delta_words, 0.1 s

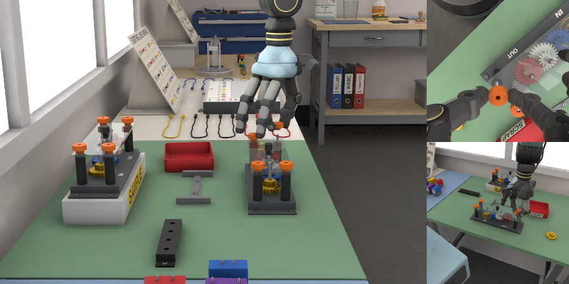R 146 333 1368, 0 100 -1, -72 -1 -69, 22, tips 0 -23 176, 30 94 177, 0 22 178, -30 94 176. Base. Camera 462, 0 27 96, 100 1 0

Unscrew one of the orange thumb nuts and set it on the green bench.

R right 1 up 18 away 20 cw 18 close 15t500511496i500500500m500483494r500500500 B500500500
